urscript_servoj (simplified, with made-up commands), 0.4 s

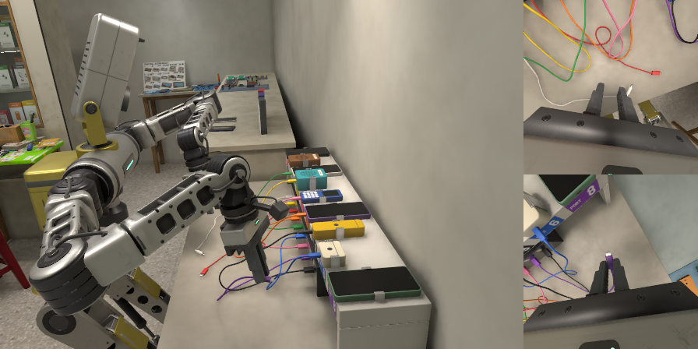R joints 91 75 -74 110 85 -100 57, 424 -383 169, 21 -10 -97, -41 -91 0, 11. L joints 107 25 -95 128 89 -76 68, 320 14 123, 21 -15 -97, -59 -81 -1, 25. Torso joints 326. Base. Camera 393 -988 610, 7 93 -37, 99 -10 -6
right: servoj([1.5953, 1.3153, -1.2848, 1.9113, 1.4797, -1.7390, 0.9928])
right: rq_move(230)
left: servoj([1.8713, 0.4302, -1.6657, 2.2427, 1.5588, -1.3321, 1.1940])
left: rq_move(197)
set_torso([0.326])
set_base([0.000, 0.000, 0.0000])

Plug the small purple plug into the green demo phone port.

right: servoj([1.5485, 1.2267, -1.2794, 1.6553, 1.4594, -1.6482, 0.5644])
right: rq_move(255)
left: servoj([1.7739, 0.2841, -1.7499, 2.2773, 1.3846, -1.2714, 1.2737])
set_torso([0.333])
set_base([0.000, 0.000, -0.0002])
